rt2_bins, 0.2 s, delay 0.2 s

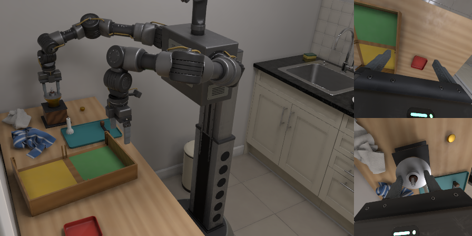R 595 -541 173, 0 0 -100, -100 5 0, 56. L 538 233 326, 0 0 -100, 0 100 0, 110. Base. Camera 969 1256 1010, -48 -73 -49, -85 53 5

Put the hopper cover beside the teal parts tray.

0 127 128 129 128 128 128 255 128 128 128 128 128 128 0 128 128 128
